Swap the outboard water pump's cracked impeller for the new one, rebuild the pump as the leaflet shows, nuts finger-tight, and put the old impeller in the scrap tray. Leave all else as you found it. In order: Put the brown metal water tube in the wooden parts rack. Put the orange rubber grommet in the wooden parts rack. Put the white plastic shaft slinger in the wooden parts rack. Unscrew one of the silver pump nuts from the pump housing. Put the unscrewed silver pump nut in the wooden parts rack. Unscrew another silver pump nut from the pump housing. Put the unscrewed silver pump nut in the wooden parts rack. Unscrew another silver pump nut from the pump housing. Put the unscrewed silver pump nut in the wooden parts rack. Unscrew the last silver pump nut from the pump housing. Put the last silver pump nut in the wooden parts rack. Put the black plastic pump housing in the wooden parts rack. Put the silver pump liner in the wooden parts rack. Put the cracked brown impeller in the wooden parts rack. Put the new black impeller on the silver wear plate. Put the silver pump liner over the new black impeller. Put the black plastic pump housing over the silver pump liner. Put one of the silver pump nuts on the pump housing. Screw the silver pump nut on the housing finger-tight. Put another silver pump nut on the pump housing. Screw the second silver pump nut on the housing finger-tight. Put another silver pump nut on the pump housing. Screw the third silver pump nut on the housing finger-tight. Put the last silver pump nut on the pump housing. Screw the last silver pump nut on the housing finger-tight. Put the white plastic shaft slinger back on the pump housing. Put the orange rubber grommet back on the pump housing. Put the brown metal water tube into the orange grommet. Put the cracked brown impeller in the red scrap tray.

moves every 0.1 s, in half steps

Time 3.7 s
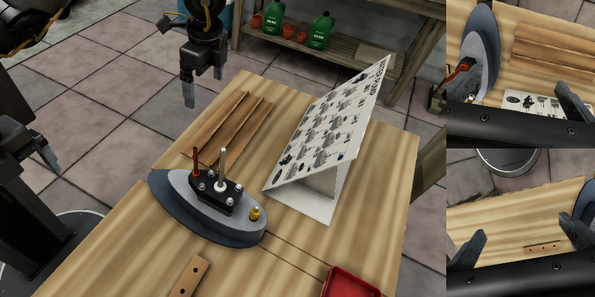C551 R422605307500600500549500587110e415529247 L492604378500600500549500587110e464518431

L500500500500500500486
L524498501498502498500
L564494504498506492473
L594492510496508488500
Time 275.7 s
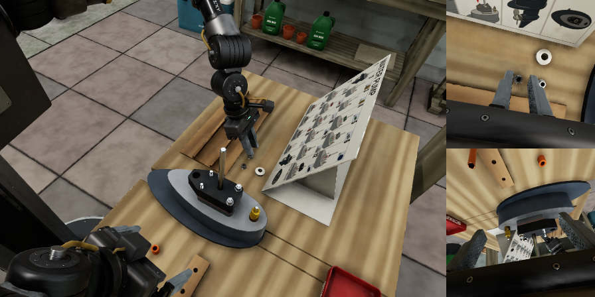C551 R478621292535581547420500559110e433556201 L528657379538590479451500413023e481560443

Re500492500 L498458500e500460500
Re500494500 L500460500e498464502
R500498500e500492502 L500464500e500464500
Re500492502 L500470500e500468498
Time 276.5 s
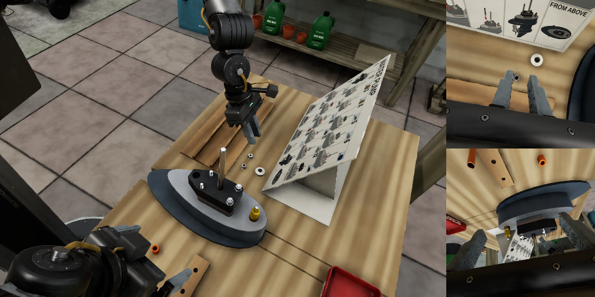C551 R478621292535581547420500559110e433553201 L528645379538590479451500413023e482549443

hold
hold
L498488488505500509500
L496478473509500518500
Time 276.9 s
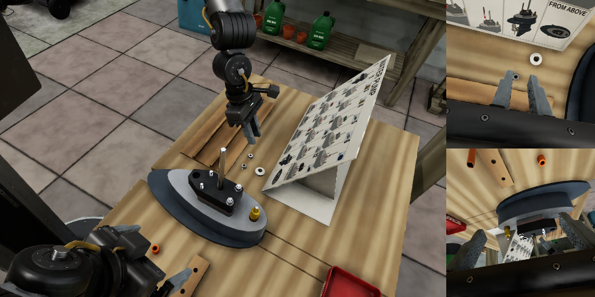C551 R478621292535581547420500559110e433553201 L527644378535592480451500413023e482548442

L498472457513502522500
L497472453514500524500
L497470453516500527500
L495470455516500529500
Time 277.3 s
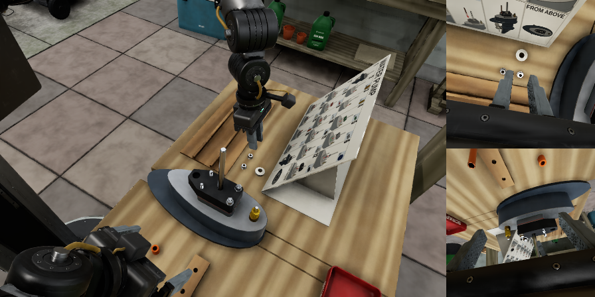C551 R478621292535581547420500559110e433553201 L527638369518598490451500413023e491542427

L495470455516500529500
L493472452516500527500
L493474450516500527500e528474399
L491476450516500527500
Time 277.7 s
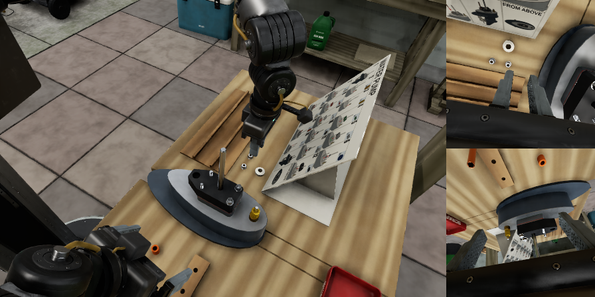C551 R478621292535581547420500559110e433553202 L525633359499600501451500413023e497537408

L490476450516500527500
L486478447516500529500
L484480447514500528500e504492381
L482484449514500526500e495490374
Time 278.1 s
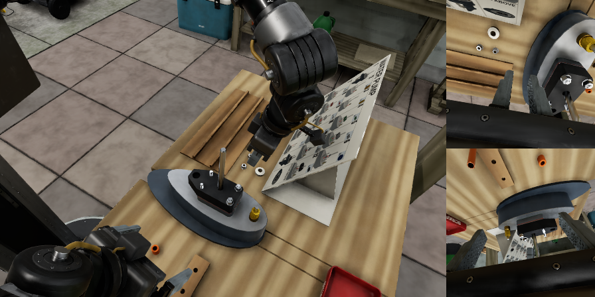C551 R478621292535581547420500559110e433553202 L522629348479597511451499413023e499535385

L479488450516500527500
L475492452516500527500e479510363
L471496453514500524500
L469498455513500520500e469522388
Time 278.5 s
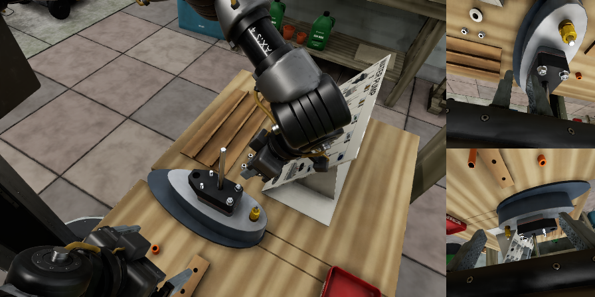C551 R478621292535581547420500559110e433553202 L517627339463590521451500413023e495536359

L466506458506500513500
L469510467e488502472
L480508483
L493504495500500500500
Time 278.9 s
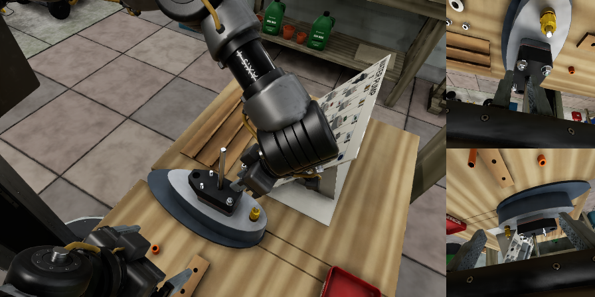C551 R478621292535581547420500559110e433553201 L512629333459588523451500413023e492538350

hold
hold
L500500500
L500502502
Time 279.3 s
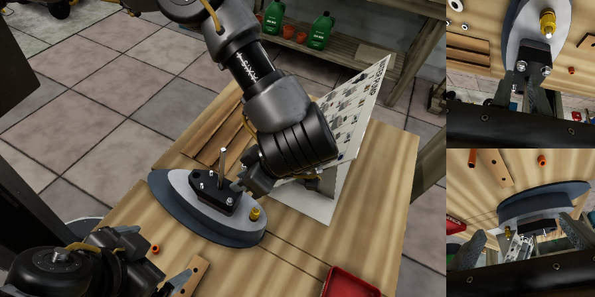C551 R478621292535581548420500559110e433553202 L512629333459588523451500413023e492538350

L500508502
L502512500
L502514498
L502514498
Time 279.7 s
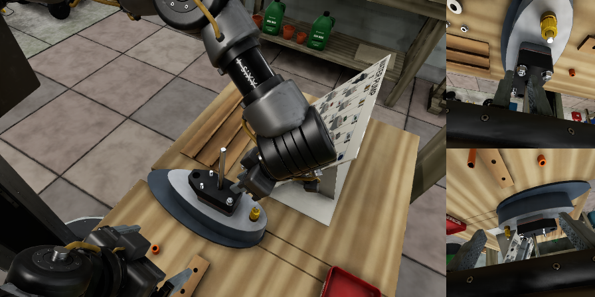C551 R478621292535581547420500559110e433553201 L512631333459588523451500413023e492540349

L500512500
L500508500
L500504500
hold
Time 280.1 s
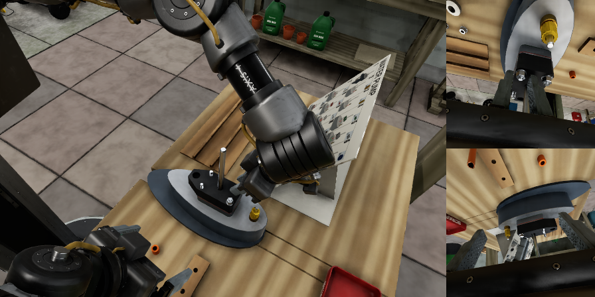C551 R478621292535581547420500559110e433553201 L513633333459588523451500413023e492542348

hold
L500500500500500500477
hold
hold
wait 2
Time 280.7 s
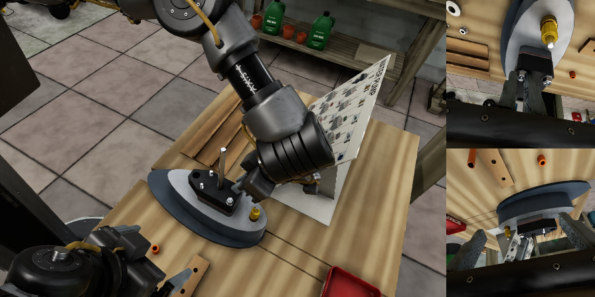C551 R478621292535581547420500559110e433553202 L513633333459588523451500413012e492542348

hold
L498500500500498500500
L498500500500484500500
L498500498500468500500
L496500497500460500500
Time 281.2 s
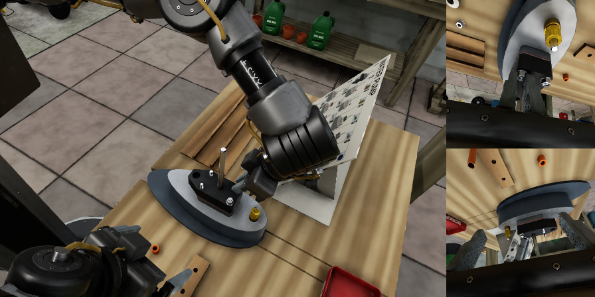C551 R478621292535581547420500559110e433553201 L513633333457588517463500407012e493542351

L496500497500460500500
L496500497500460502500e517500549
L496500497500460502500
L496502497500460500500
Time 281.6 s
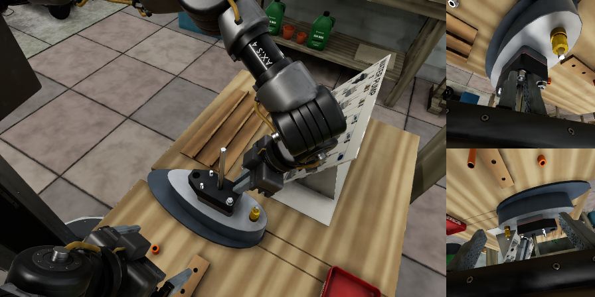C551 R478621292535581547420500559110e433553201 L512633333454588505491501400012e496543360

L496502497498458500500
L497502495498460502500
L497500495500460502500
L499502496500460502500e509502560
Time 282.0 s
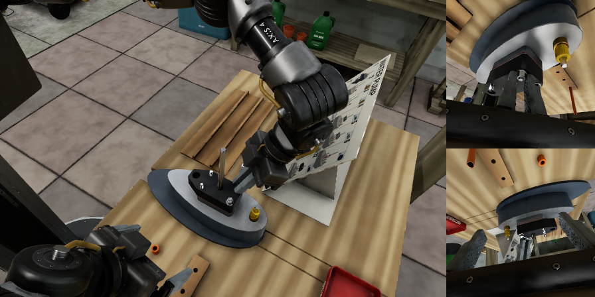C551 R478621292535581547420500559110e433553201 L513633332454589491520501402012e499545373

L499502496500460502500
L499502496498460500500
L499502496498460500500
L499502494498460500500
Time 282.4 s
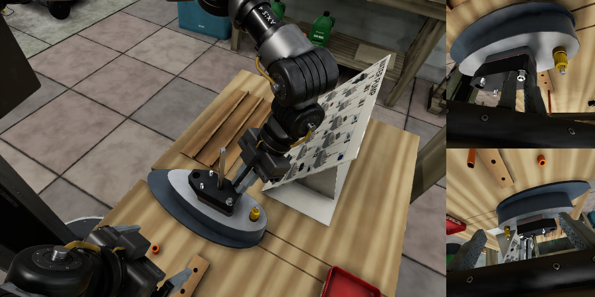C551 R478621292535581547420500559110e433553201 L513633332459589478547500412012e500547387

L497500493500460502500
L497500493500460502500
L497502493498460502500
L497502495498460500500
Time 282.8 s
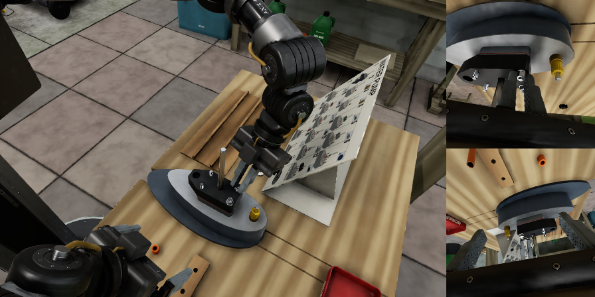C551 R478621292535581547420500559110e433553201 L513633332467588467570500429012e499551399

L499502496498460500500
L499502496500462502500
L499502494500464502500
L499502496500476502500
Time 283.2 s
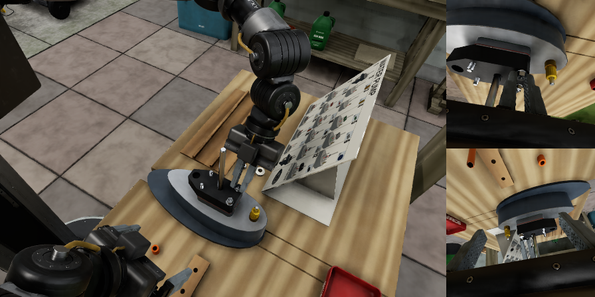C551 R478621292535581547420500559110e433553201 L513633332476589460586500449012e497555409

hold
L497502495
hold
hold
L497502495500500500515
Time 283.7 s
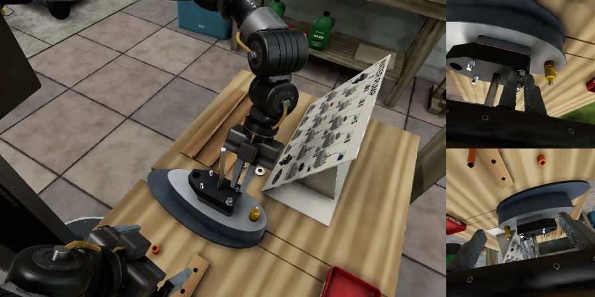C551 R478621292535581547420500559110e433553201 L513633332477588459587500451012e497555410

L497502495500500500510
hold
hold
hold
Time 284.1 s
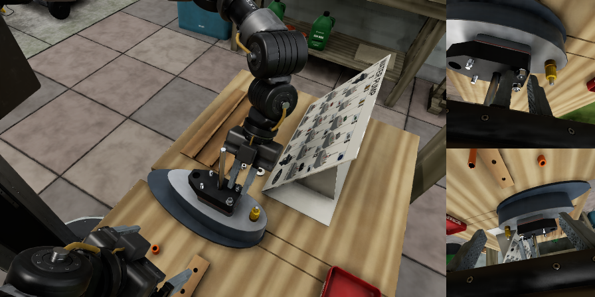C551 R478621292535581547420500559110e433553201 L513633331477588459587500451022e497556410

hold
L500500500500510500500
L500498500500526500500
L498498500500538500500
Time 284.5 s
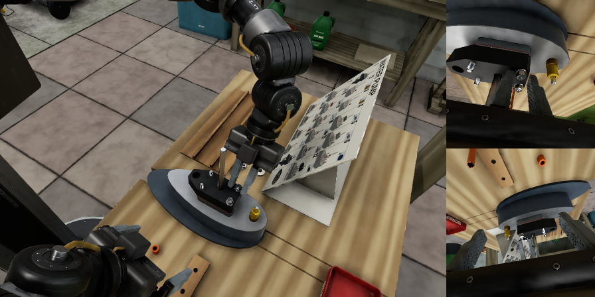C551 R478621292535581547420500559110e433553201 L513633331472588462581500442022e497555408

L498498500500542500500
L498500500500542500500
L500500500500542500500
L498502502500542500500
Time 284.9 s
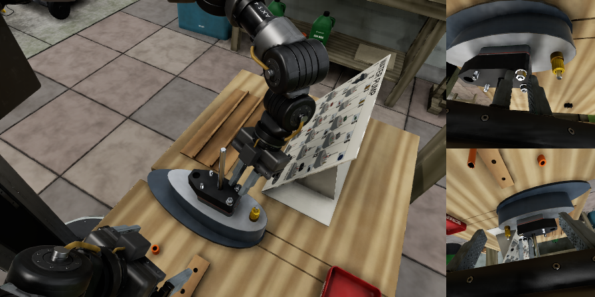C551 R478621292535581547420500559110e433553202 L512633331462588471560500420022e499551397

L498500502500542500500
L498500502500542500500
L498500500500542498500
L498500502500542498500
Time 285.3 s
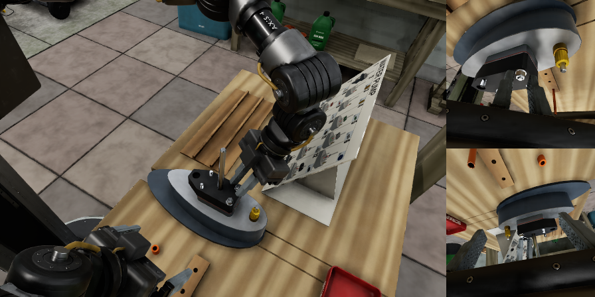C551 R478621292535581547420500559110e433553202 L512633331456588484534500406022e500547384

L499500504500542500500
L499500504502542500500
L500500502502544500500
L500500500500542500500
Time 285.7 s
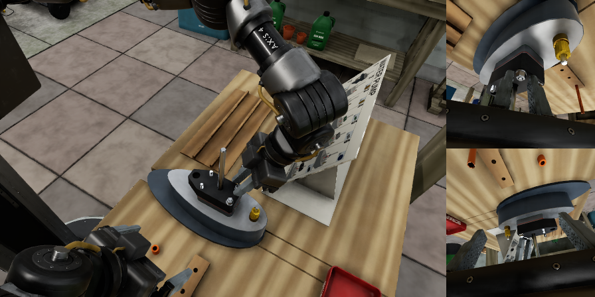C551 R478621292535581547420500559110e433553202 L512633332453588498505500400022e499544370

L500500500500542500500
L500500502500542500500
L500498502500542498500
L498498502500542498500
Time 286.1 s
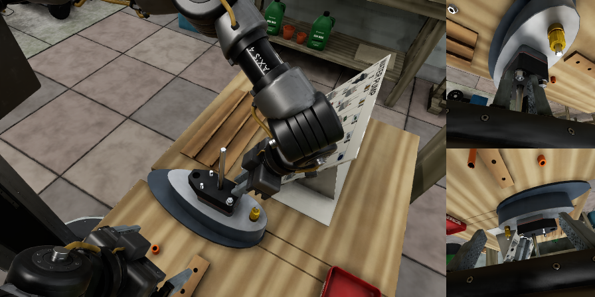C551 R478621292535581547420500559110e433553202 L512633332455588511475500403022e495542358

L498500502500542500500
L500500502502542500500
L502500502502542500500
L502500502500542500500
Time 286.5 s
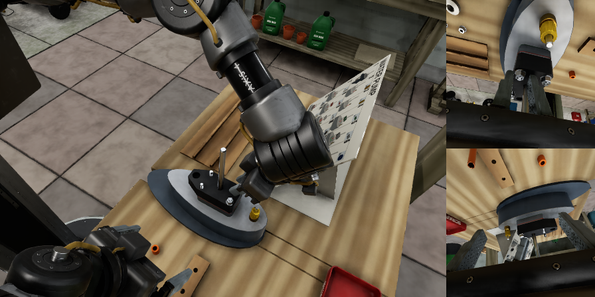C551 R478621292535581547420500559110e433553201 L512633333460588525448500415022e492541348

L500500502500542500500
L502500502500542500500
L502500500500542500500
L502500502500542500500
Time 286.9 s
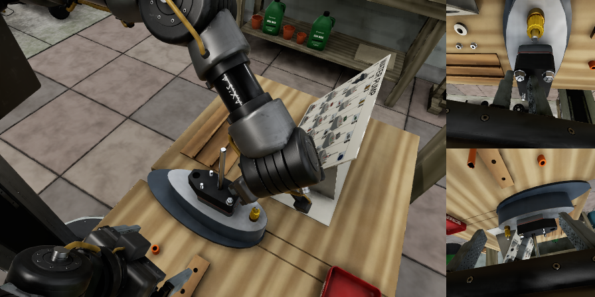C551 R478621292535581547420500559110e433553201 L512633333469588535425500434022e489541343

L500500502500542498500
L500500502500534498500
L500498500500518500500
hold
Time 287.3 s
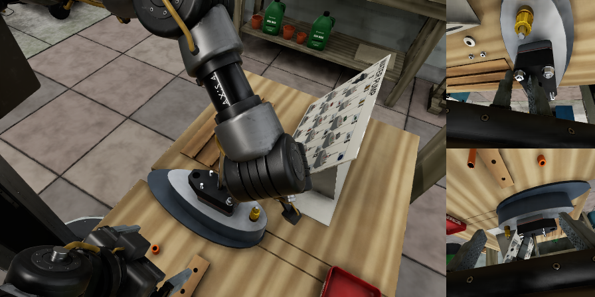C551 R478621292535581547420500559110e433553201 L512633333476588541414500450022e488538342

hold
hold
L500500500500500500478
hold
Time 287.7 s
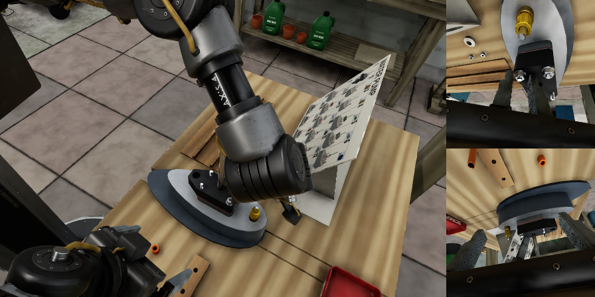C551 R478621292535581547420500559110e433553201 L513633333476588541414500450022e488538341

hold
hold
hold
hold
L496500499500490500500
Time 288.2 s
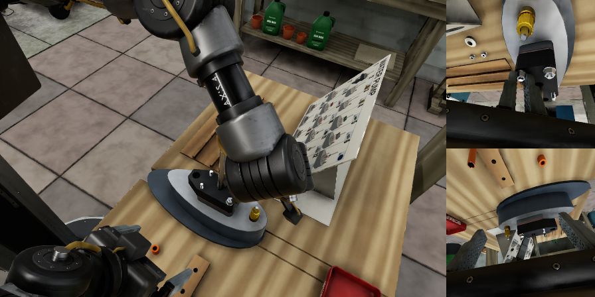C551 R478621292535581547420500559110e433553201 L513633333476588541414500450012e488538341

L496500497500474500500
L496500497500462500500
L496500497500458500500
L494500497500456500500
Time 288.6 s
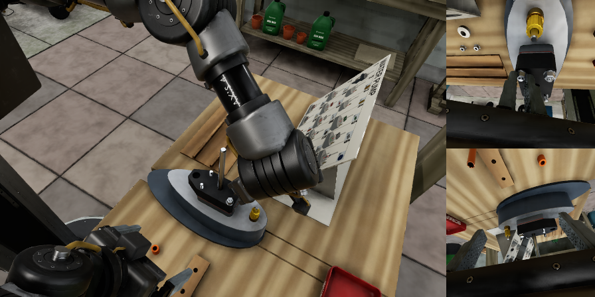C551 R478621292535581547420500559110e433553201 L513633333468588535427500432012e489541343

L494500497500456500500
L496502497498458500500
L497502495498458502500e514500530
L497502495500458502500
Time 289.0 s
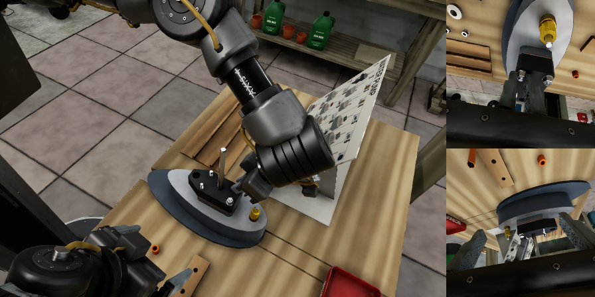C551 R478621292535581547420500559110e433553201 L513633333460588523451500413012e492543348

L497502495500458502500
L497500495500456500500
L497500495498456500500e519498558
L497500495498458500500
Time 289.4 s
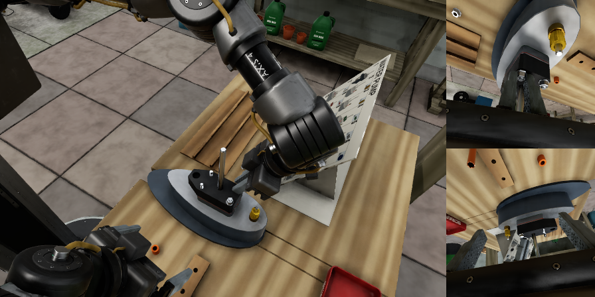C551 R478621292535581547420500559110e433553201 L513633333455588511478501402012e495543357

L497500495498458502500
L497502495500458502500
L497502495500458502500
L497502495500458500500e513506573
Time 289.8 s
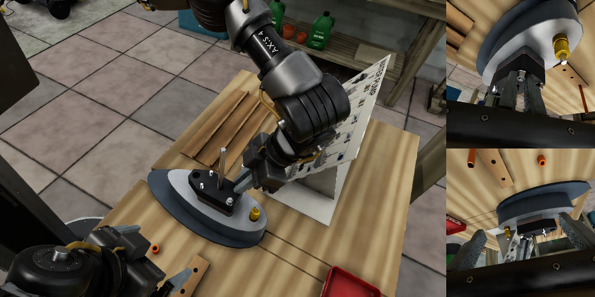C551 R478621292535581547420500559110e433553202 L512633332453588497508501400012e498544369

L497502495498456500500
L499502496498456500500e506506578
L499502496498458502500
L499502496498458502500
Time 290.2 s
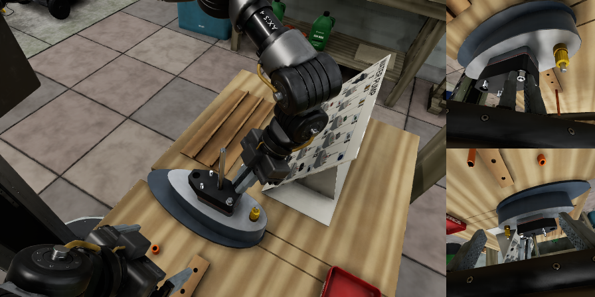C551 R478621292535581547420500559110e433553201 L513633332457589483537500407012e500545383

L497502495500458502500
L497500495500458502500
L499500496500458500500
L499500494498458500500
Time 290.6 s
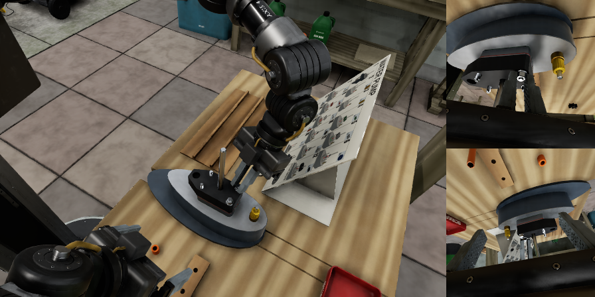C551 R478621292535581547420500559110e433553201 L513633332464589471563500422012e499549397

L499500494498458500500
L499502494498458502500
L499502494498458502500
L499502494500466502500
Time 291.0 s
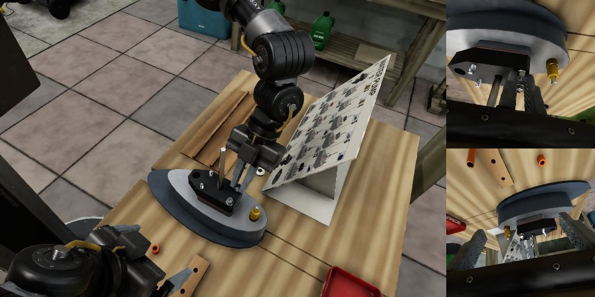C551 R478621292535581547420500559110e433553201 L513633332474588461583500444012e497554408

hold
L497502493500496500500
hold
hold
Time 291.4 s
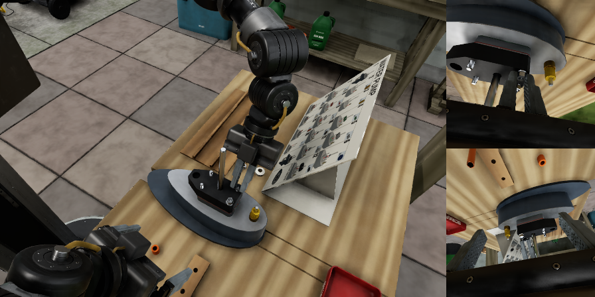C551 R478621292535581547420500559110e433553201 L513633332477589460587500451012e497555410

L497502493498500500514
L497502493498500500510
hold
hold
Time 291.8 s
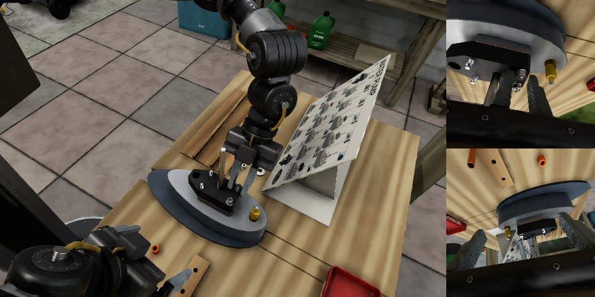C551 R478621292535581547420500559110e433553201 L513633331477588459587500451022e497555410

L500500500500504500500
L500498502500518500500
L500498502500532500500
L500498500500540500500
